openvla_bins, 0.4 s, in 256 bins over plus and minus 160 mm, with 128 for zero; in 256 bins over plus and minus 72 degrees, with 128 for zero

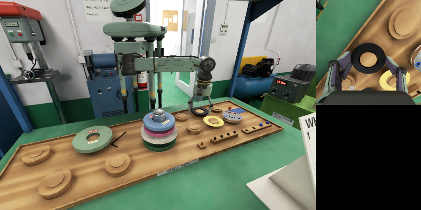R 230 25 781, 1 89 45, 89 19 -41, 89. Base. Camera 418, -1 -89 -45

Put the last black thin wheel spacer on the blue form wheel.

112 114 105 128 128 128 168 128 128 128
